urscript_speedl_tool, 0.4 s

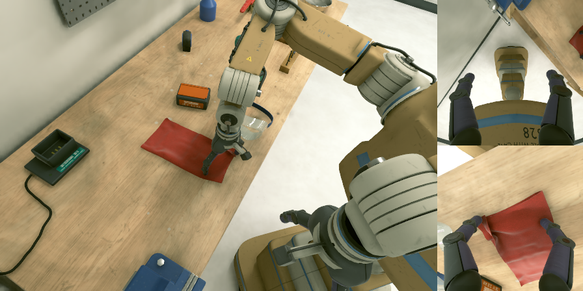R 72 694 420, 0 100 0, -78 1 -62, 106, tips 0 -59 146, 0 63 146. L 173 432 83, 0 100 0, -27 0 96, 126, tips 0 75 146, 0 -74 147. Camera 709, 7 82 56, 100 -9 0

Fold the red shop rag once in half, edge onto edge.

speedl(in_tool([-0.002, -0.014, 0.002, 0.01, -0.01, -0.02]), a=5) # right
rq_move(24) # right
set_thumb([0.000, -0.019, 0.001]) # right
set_index([0.000, 0.012, 0.001]) # right
speedl(in_tool([0.000, 0.000, 0.000, 0.00, 0.00, 0.00]), a=5) # left
rq_move(0) # left
set_thumb([0.000, 0.000, 0.000]) # left
set_index([0.000, 0.000, 0.000]) # left
